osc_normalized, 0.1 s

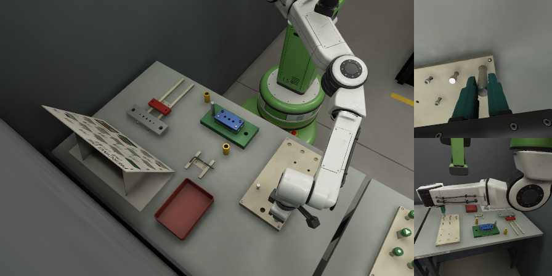R 825 358 94, 0 0 -100, 100 1 0, 18. Base. Camera 1148 389 993, -39 -37 -85, -61 79 -6

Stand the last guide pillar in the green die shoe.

[0.000, 0.000, 0.000, 0.000, 0.000, 0.000, 0.87, 0.000, 0.000, 0.000]
